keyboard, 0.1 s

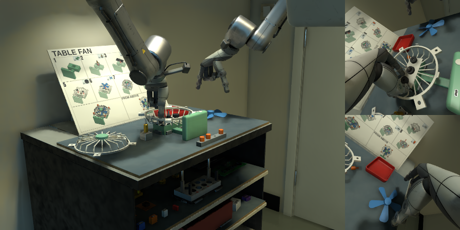R 137 233 1298, 0 100 0, -73 0 68, 74, tips 9 -10 133, 17 112 134, 6 47 80, -11 43 71. L -41 285 1096, 0 100 0, 8 0 -100, 13, tips 15 -30 134, 17 -72 135, 7 -47 80, -11 -44 71. Camera 346, 0 25 97, 100 2 0

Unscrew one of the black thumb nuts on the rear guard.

L> x4 thumb 1 -2 0 index 0 1 0
